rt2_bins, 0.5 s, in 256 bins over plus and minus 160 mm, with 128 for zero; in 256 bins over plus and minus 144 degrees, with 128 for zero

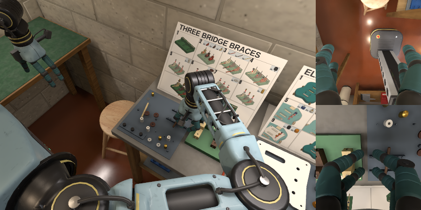R 478 -258 925, 0 0 -100, 1 100 0, 13, tips 19 -15 131, 19 15 131, -19 15 131, -19 -15 131. L 318 250 1047, 0 0 -100, 0 -100 0, 112, tips 19 66 131, 19 -66 131, -19 -66 131, -19 66 131. Base. Camera 93 -344 1553, 51 29 -81, 52 -86 2

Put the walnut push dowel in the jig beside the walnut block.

0 135 151 114 128 128 128 225 128 128 128 128 128 128 128 128 128 128 128 128 128 129 128 128 128 128 0 128 128 128 128 128 128 128 128 128 128 128 128 128 128 128
